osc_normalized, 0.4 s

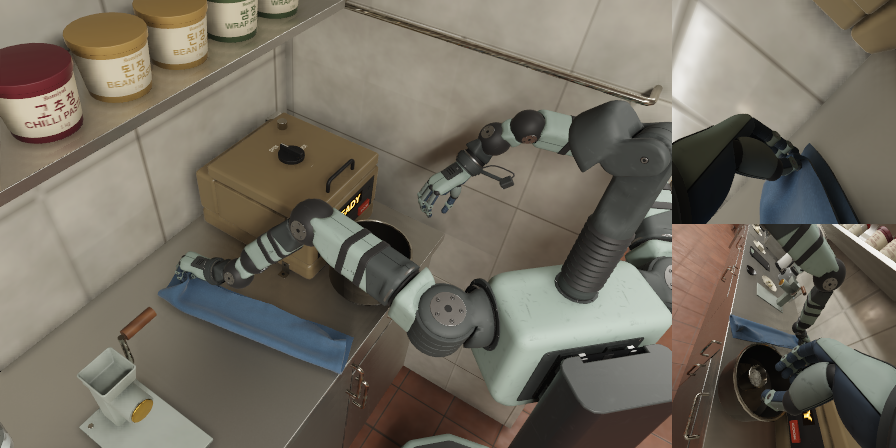R 413 90 274, -2 10 -99, -17 98 10, 28, tips 13 19 105, 17 60 105, 3 59 106, -10 60 102. L 514 675 40, 29 38 -88, -53 -70 -48, 1, tips 12 -30 105, 18 -43 106, 2 -43 106, -11 -39 103. Camera -389 519 1086, 69 -17 -71, -19 -98 5

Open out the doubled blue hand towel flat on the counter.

[0.000, 0.000, 0.000, 0.000, 0.000, 0.000, 0.30, 0.000, 0.000, 0.000, 0.000, 0.000, 0.000, 0.000, 0.000, 0.000, 0.000, 0.000, 0.000, 0.014, -0.013, -0.056, 0.086, -0.056, 0.000, 1.00, 0.021, -0.114, -0.092, -0.005, 0.063, -0.044, 0.006, 0.033, -0.026, 0.000, 0.000, 0.000]
